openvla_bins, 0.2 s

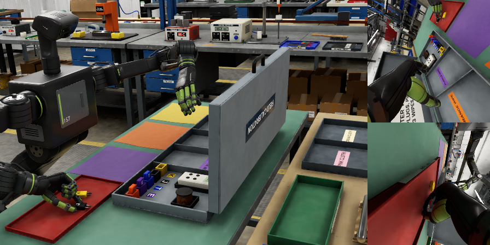R -318 241 1330, 80 59 7, 18 -35 92, 16, tips 14 25 124, 15 69 126, 7 44 74, -10 40 66, -21 39 59. L 31 -55 1607, 42 90 15, 42 -33 84, 90, tips 15 6 124, 21 -99 126, 4 -100 126, -13 -100 122, -28 -100 105. Base. Camera 679, -5 -94 -34

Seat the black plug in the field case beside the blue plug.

128 128 128 128 128 128 29 129 131 127 129 123 126 128 128 127 128 128 128 128 128 127 128 128 128 128 128 128 240 128 128 128 128 128 128 128 128 128 128 128 128 128 128 128 128 128 128
